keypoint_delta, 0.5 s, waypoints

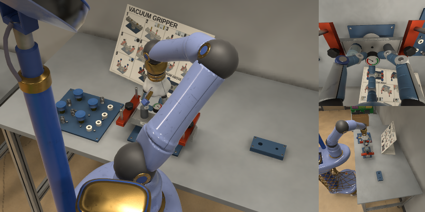R 4 985 1050, 4 99 9, -59 -5 81, 30, tips 0 -21 146, 20 12 146, -21 12 146. Base. Camera 1145, 1 68 73, 100 -1 0

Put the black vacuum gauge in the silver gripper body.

R499513499492500512509502488t500512495i484491492m516492493 B500500500
